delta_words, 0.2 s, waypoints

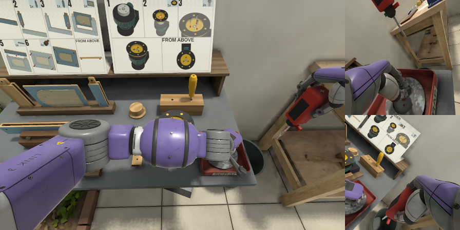R 348 294 275, 0 100 0, -21 0 98, 35, tips 14 21 124, 19 71 125, 4 72 125, -13 63 120. L 197 523 257, 5 100 5, -70 7 -71, 1, tips 15 -39 124, 24 -55 125, 6 -55 125, -10 -41 63. Base. Head 0 50. Camera 561, 0 77 64, 100 0 0

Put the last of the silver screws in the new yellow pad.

R up 1 close 15t504542483i500474491m500484494r501498499 L right 1 up 38 near 1 close 1t500498499i500502499m500501499r500500499
